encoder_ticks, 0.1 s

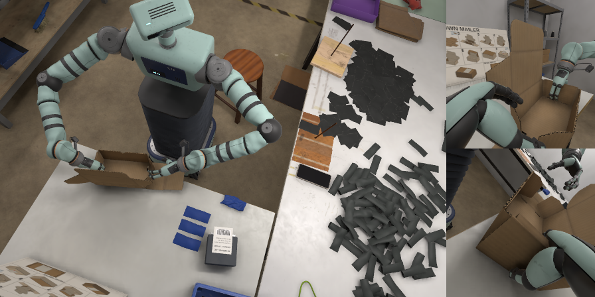R joints 66 55 -62 81 -89 68 95, 543 -166 765, 3 2 -100, -4 100 2, 4, tips 12 33 103, 17 48 103, 3 52 104. L joints 86 77 -96 120 9 0 129, 471 93 876, -21 -72 -66, -93 36 -10, 66, tips 13 -2 105, 18 -78 106, 4 -82 105. Torso joints 175. Base. Camera 819 379 1992, -42 -4 -91, -30 95 10
2801,2673,1343,2974,1034,2825,3124,4,12,33,103,17,48,103,3,52,104,3022,2919,960,3410,2145,2046,3516,66,13,-2,105,18,-78,106,4,-82,105,175,0,0,2048

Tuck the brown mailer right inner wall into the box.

2798,2670,1342,2969,1036,2824,3120,0,16,57,91,17,36,98,4,45,101,3127,2898,866,3401,2100,2056,3466,67,13,1,104,18,-79,105,4,-80,105,175,0,0,2048
